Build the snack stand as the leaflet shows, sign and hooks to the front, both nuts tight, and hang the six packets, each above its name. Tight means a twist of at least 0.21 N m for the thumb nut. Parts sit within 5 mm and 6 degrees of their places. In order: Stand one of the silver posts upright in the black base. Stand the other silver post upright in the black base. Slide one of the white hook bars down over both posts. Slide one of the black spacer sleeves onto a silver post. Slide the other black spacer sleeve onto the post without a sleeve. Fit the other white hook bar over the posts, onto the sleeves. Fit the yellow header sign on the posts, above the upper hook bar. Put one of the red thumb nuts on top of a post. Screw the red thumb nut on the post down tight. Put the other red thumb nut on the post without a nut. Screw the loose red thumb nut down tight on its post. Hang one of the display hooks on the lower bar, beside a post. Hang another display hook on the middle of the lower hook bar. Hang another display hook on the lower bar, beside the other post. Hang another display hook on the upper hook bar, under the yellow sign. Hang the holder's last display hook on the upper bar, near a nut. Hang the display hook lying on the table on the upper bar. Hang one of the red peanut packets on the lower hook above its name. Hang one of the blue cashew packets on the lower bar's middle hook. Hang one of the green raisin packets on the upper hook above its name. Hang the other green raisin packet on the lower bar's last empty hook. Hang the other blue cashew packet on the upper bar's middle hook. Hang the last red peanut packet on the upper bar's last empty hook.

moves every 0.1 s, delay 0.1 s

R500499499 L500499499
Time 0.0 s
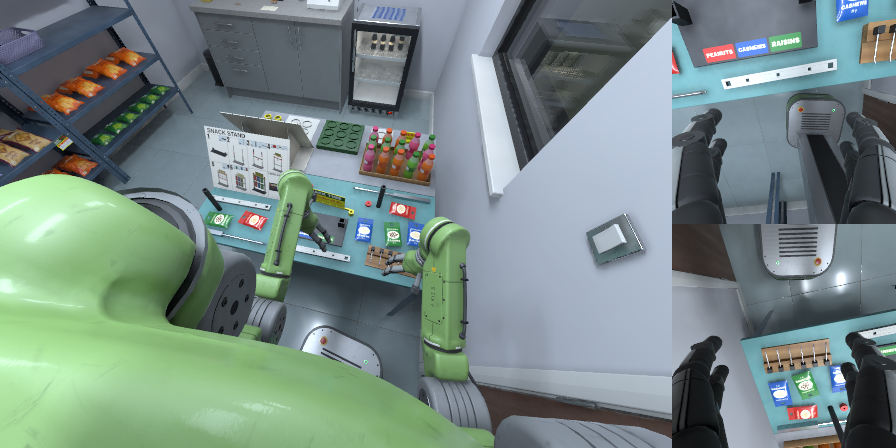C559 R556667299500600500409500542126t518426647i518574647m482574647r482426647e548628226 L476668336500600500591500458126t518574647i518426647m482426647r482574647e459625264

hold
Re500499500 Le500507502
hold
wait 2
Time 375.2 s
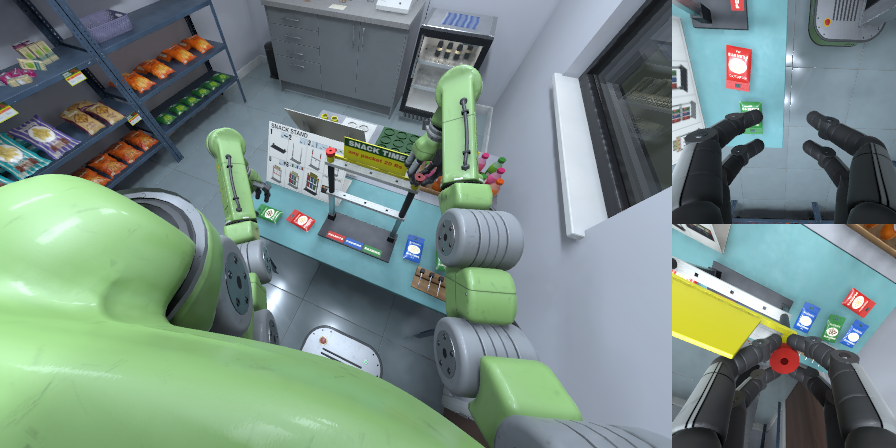C559 R563626361499600500600501504006t519490647i518512647m482512647r482489647e555581286 L432658363500600500458500409045t518531646i518470646m482470646r482530646e451615290

Rt500499500i500499500m500499500r500501500
Ri500501500m500501500r500499500
Rt500499500i500502500m500502500r500499500
Rt500498500i500502500m500502500r500498500
Rt500498500i500503500m500503500r500497500
Rt499491499i500507499m500507499r500492499
R500500498t499493499
Ri500503500m500503500r500496500
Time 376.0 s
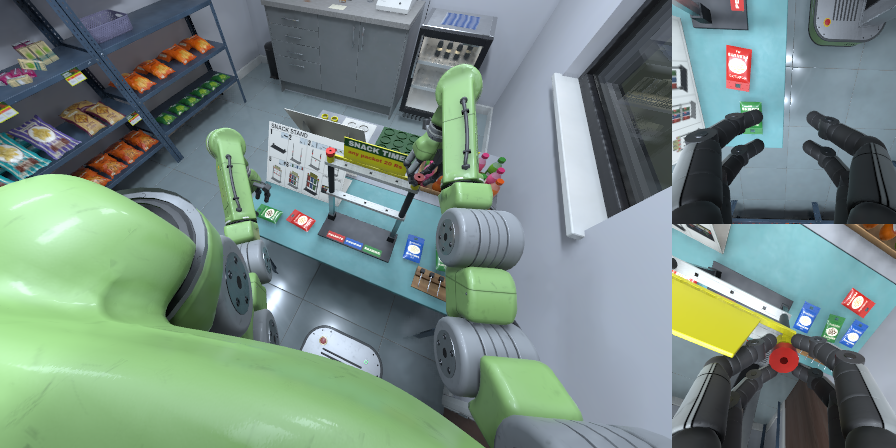C559 R563626361499600500600501504018t519483647i518517646m482517646r482483646e555580286 L432658364500600500458500409045t518531646i518470646m482470646r482530646e451615291

Rt500499500
R501499498500490500500
R501500497500473500500
R501500497500460500500
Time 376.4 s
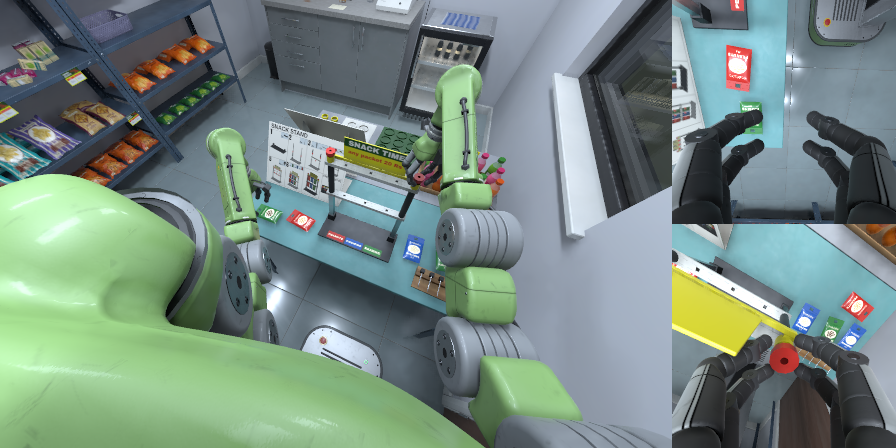C559 R563626361499600500599501514022t518481647i518519647m482519647r482481647e555581286 L432658364500600500458500409045t518531646i518470646m482470646r482530646e451615291

R500500498500456500500
R500500499500455500500
R500500499500456501500e501502502
R500499498500456501500e501500501
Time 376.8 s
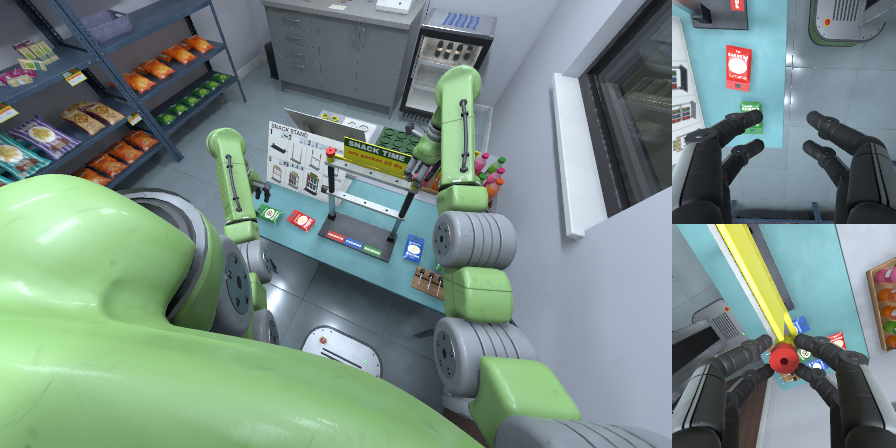C559 R563626361500600499571501571022t518481647i518519647m482519647r482481647e555584287 L432658364500600500458500409045t518531646i518470646m482470646r482530646e451615291

R501499497501455500500e501499500
R501499497501465500500e500501500
R501499498500483500500e500500502
Re501500503
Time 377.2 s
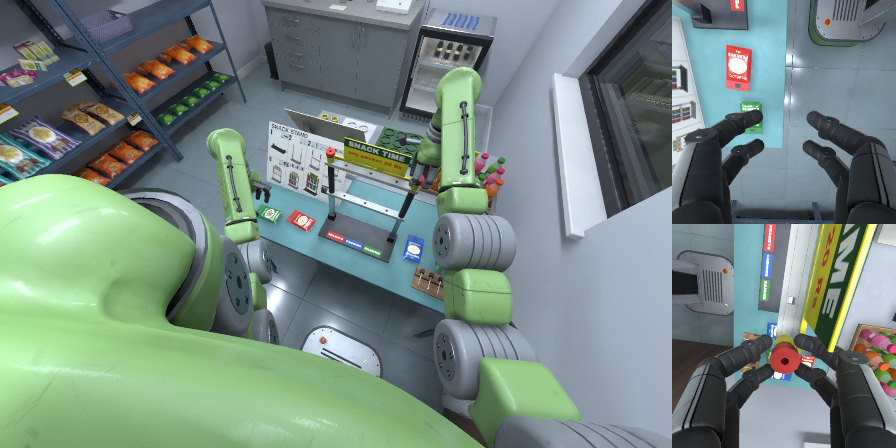C559 R563626361499600500524500597022t518481647i518519647m482519647r482481647e555584286 L432659364500600500458500409045t518531646i518470646m482470646r482530646e451615290

hold
R500499498500500500500
Rt500505500i500495500m500495500r500505500
hold
Rt500505500i500495500m500495500r500505500
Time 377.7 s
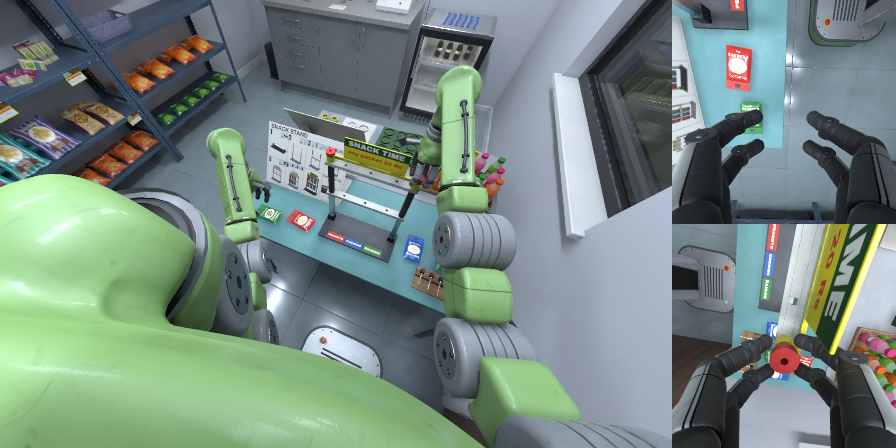C559 R563626361500600499522501598020t518482647i518518647m482518647r482482647e555584287 L432658364500600500458500409045t518531646i518470646m482470646r482530646e451615290

Rt500505500i500495500m500495500r500505500
Rt500505500i500495500m500499500r500505500
Rt500501500i500495500r500506500
Rt500499500i500494500r500506500
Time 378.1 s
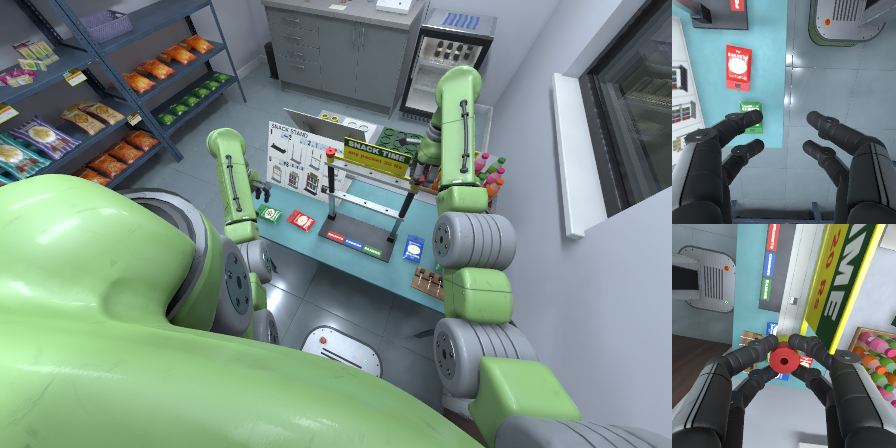C559 R563626361500600499522501598009t519488647i518512647m482514647r482488647e555584287 L432658364500600500458500409045t518531646i518470646m482470646r482530646e451615290

Ri500493499r500507499
R501500498500507500500t500502499i500497498m500497499r500504498
R501500498500518500500t500507498i500492496m500491497r500509496
R501500498500526500500t500510496i500487493m500486494r500514493
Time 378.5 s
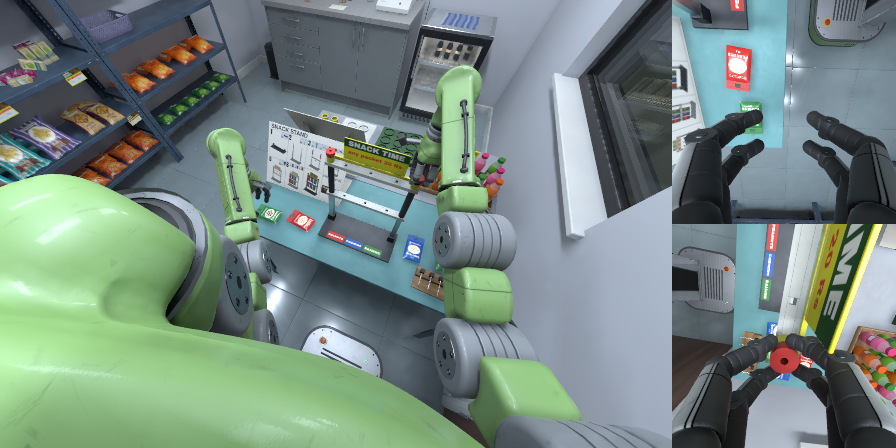C559 R563626361500600499526501597007t519487647i518510648m482515647r482490648e555584287 L432658364500600500458500409045t518531646i518470646m482470646r482530646e451615291

R501499498500529500500t500510495i500484492m500485493r500516492
R501499498501530500500t500509496i500485493m500487494
R501498498501530500500e500496500
R501498498500530500500e500497501
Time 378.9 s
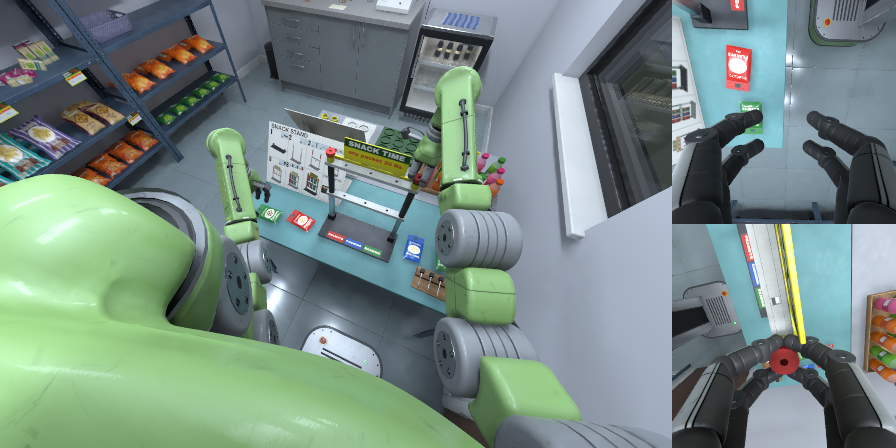C559 R563627361499600500562501579000t519493645i518507646m482509645r482492646e555581286 L432658363500600500458500409045t518531646i518470646m482470646r482530646e451615290

R501498498500530500500e501499502
R501498498500529500500e501499501
R501498497500529500500e501500501
R501498497500530500500e500500501
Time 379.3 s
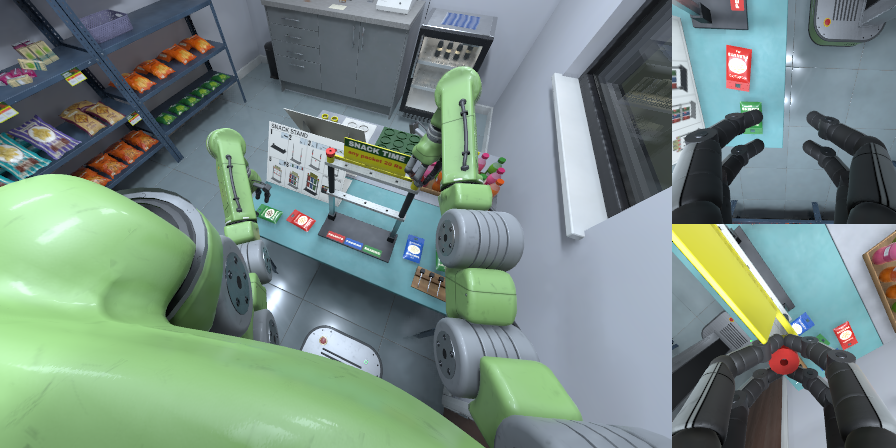C559 R563627361499600500589501545000t519493645i518507646m482509645r482492646e555581286 L432659363500600500458500409045t518531646i518470646m482470646r482530646e451615290

R501498497500530500500e500499500
R501498497500523500500e500499501
R501498497500512500500
hold
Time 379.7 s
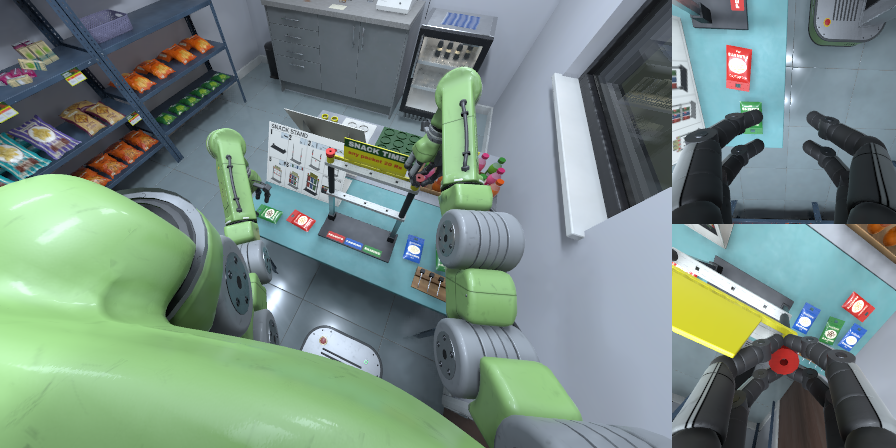C559 R563627360499600500600501506000t519493645i518507646m482509645r482492646e555581285 L432659363500600500458500409045t518531646i518470646m482470646r482530646e451615290

hold
Rt499506497
Rt499502498i500492496m500494497r500509495
Rt499494500i500503499m500503500r500497499
Rt499489502i500511501m500509502r500490501
Rt499489502i500513501m500510502r500489501
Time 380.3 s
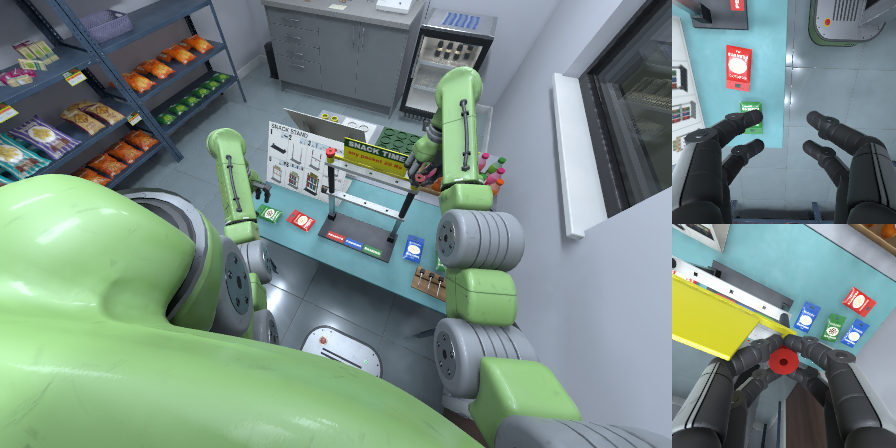C559 R563627360499600500600501503000t519491645i518507645m482509645r482491646e555581285 L432659363500600500458500409045t518531646i518470646m482470646r482530646e451615290

Rt500491502i500512502m500510502r500490501
R500499498t500496501i500506501m500504501
Rt501500500i500501500m500501500r500499500
R500500499500497500500t500501500
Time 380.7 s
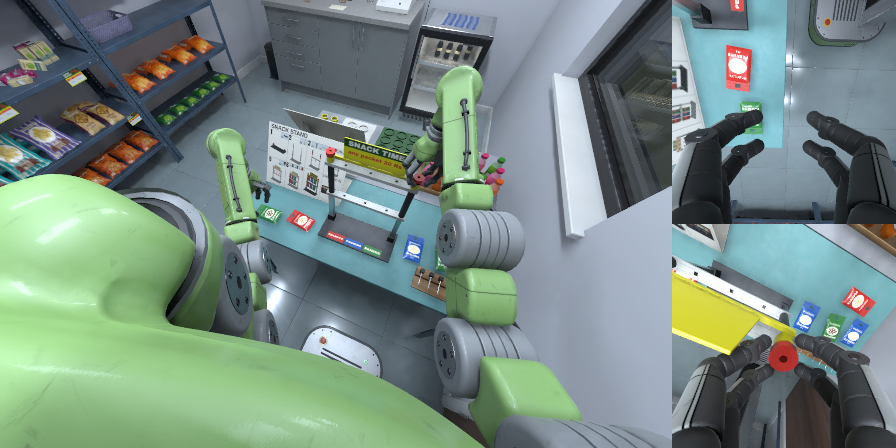C559 R563626361499600500600501503025t518479647i518520647m482520647r482480647e555580286 L432658364500600500458500409045t518531646i518470646m482470646r482530646e451615291

R500500498501482500500
R500499498501465500500t500501500i500499500r500501500
R501499498500456500500
R501499498500455500500
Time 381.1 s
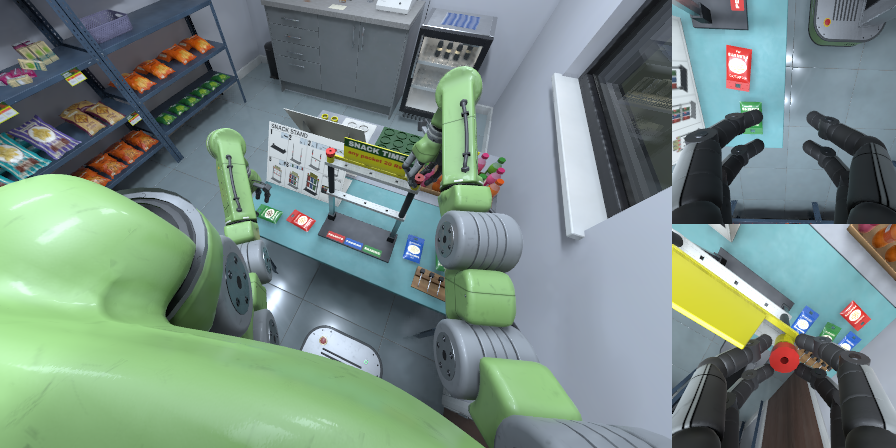C559 R563626361499600500596501529023t519480647i518520647m482519647r482480647e555582286 L432659364500600500458500409045t518531646i518470646m482470646r482530646e451615290

R501500498500455500500
R501500498500456500500e500502502
R501499498500456500500e500499501
R501499498500458500500e501498501
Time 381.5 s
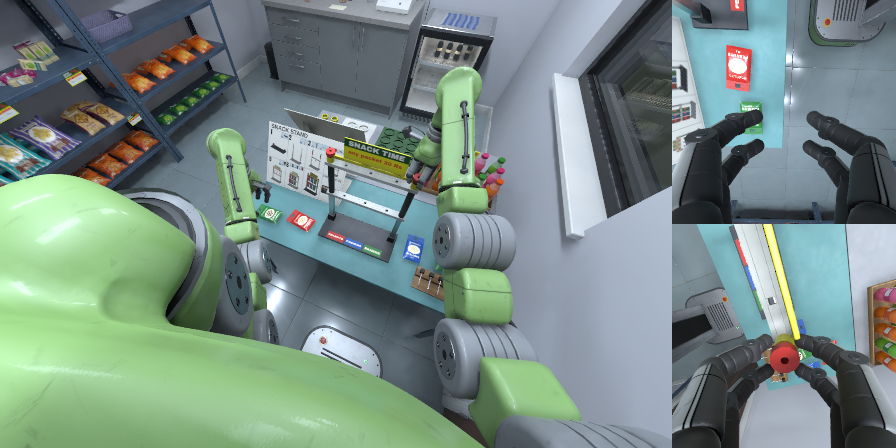C559 R563627361500600500558501581022t519481647i518519647m482519647r482481647e555584287 L432659364500600500458500409045t518531646i518470646m482470646r482530646e451615290

R500500498500473500500
hold
hold
R501499498500500501500
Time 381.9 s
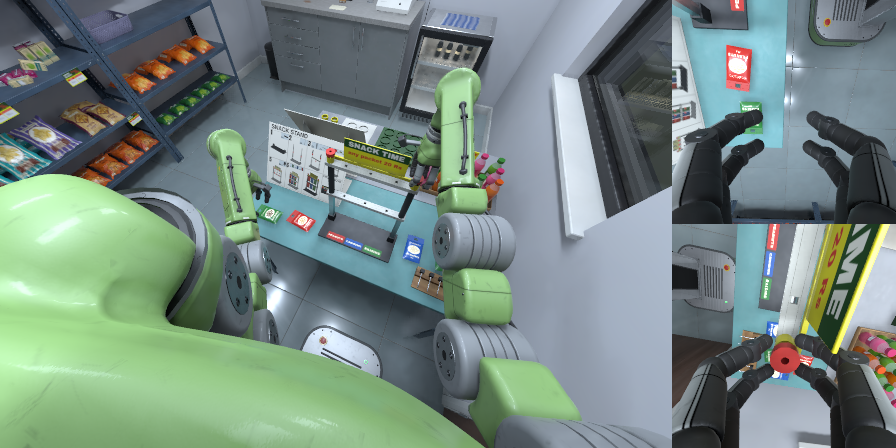C559 R563627361500600499522501598022t519481647i518519647m482519647r482481647e555584287 L432659364500600500458500409045t518531646i518470646m482470646r482530646e451615290

hold
hold
Rt500504500i500497500m500497500r500504500
R500499498t500506500i500495500m500495500r500506500
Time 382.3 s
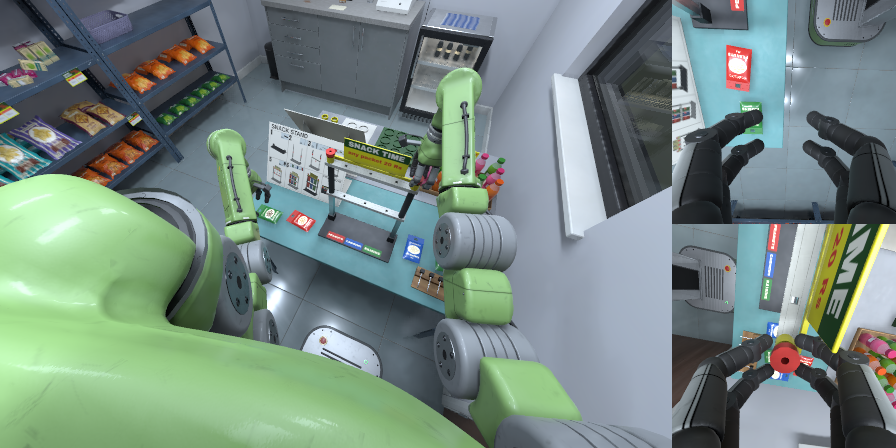C559 R564627361499600499522501598022t519481647i518519647m482519647r482481647e555584286 L432659364500600500458500409045t518531646i518470646m482470646r482530646e451615290

Rt500506500i500495500m500495500
R500499499t500506500i500495500m500495500r500506500
Rt500506500i500495500m500495500r500506500
Rt500506500i500494500m500495500r500506500
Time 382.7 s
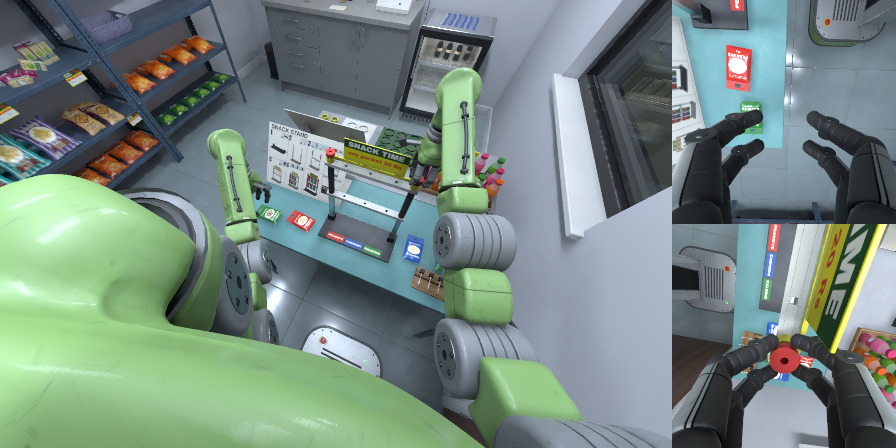C559 R563627361499600499522501598011t519488647i518515647m482514647r482486647e555584287 L432659364500600500458500409045t518531646i518470646m482470646r482530646e451615290

Rt500502499i500498499m500499499r500502499
Rt500505497i500492496m500493496r500508496
R501500498500502500500t500508495i500487493m500487494r500513493
R501499498500512500500t499511495i500483492m500484493r500517492
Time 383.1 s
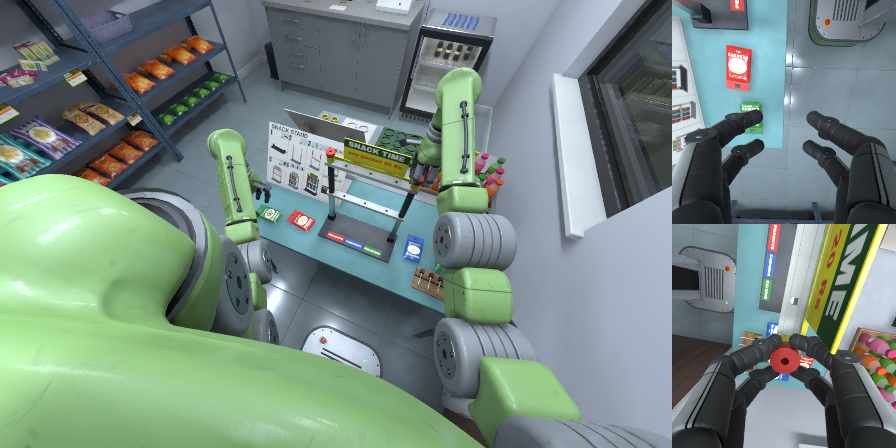C559 R563627361499600499522501598006t519491647i518513647m482512646r482489647e555584287 L432659364500600500458500409045t518531646i518470646m482470646r482530646e451615290

R500498499500523500500i500484493m500486494
R500498498501529500500t499509496i500485494
R500498498501530499500r500515494
R501498498500530500500
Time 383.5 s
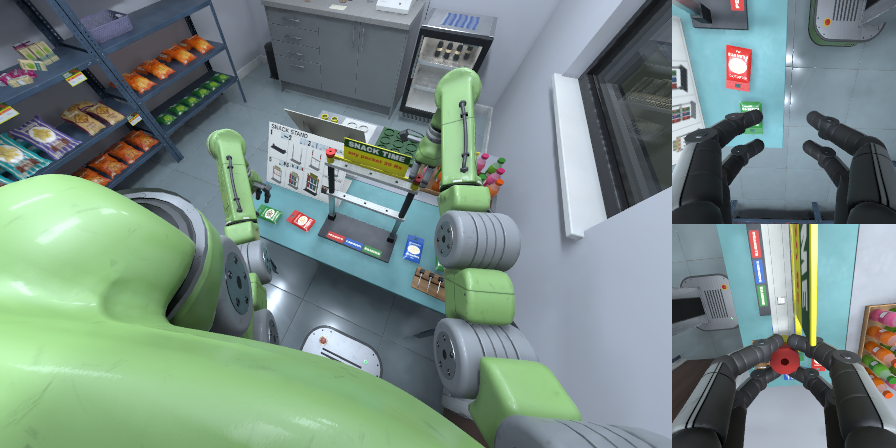C559 R563627361499600500553501585003t519493646i518512646m482510646r482490646e555582286 L432659363500600500458500409045t518531646i518470646m482470646r482530646e451615290

R500498498500530500500e501497502
R501498498500530500500e500501502
R501498498500529500500e500501501
R501499498500529500500e500501502 Le500499502
